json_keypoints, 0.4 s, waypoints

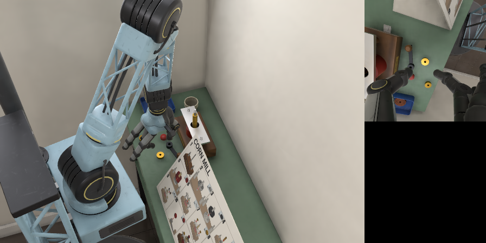R 373 195 107, 0 1 -100, -100 -4 0, 51, tips 0 -43 176, 30 125 157, 0 31 178, -30 125 157. Camera -52 -772 1482, 30 56 -77, 88 -48 -1
{"arm": {"points": [373.7, 194.2, 227.1, 408.4, 196.6, 106.9, 337.9, 193.9, 107.2], "thumb": [0.0, -43.3, 176.1], "index": [30.3, 124.6, 156.5], "middle": [0.0, 30.6, 178.1], "ring": [-30.3, 124.6, 156.7]}}

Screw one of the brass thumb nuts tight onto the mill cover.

{"arm": {"points": [370.8, 194.5, 187.6, 399.2, 197.1, 67.8, 343.8, 194.1, 67.4], "thumb": [0.0, -35.5, 176.2], "index": [30.3, 124.6, 157.5], "middle": [0.0, 28.4, 178.1], "ring": [-30.3, 124.6, 157.7]}}
